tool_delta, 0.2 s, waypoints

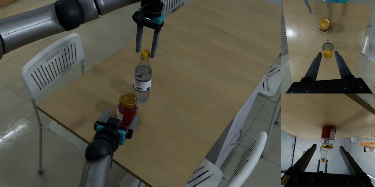R -2 735 675, 22 37 91, -97 0 23, 80. L 66 617 870, -3 100 -7, -89 0 46, 44. Camera 837, 5 68 73, 100 -8 0

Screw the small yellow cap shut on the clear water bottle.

R500500500500500500500 L500500501504497448500
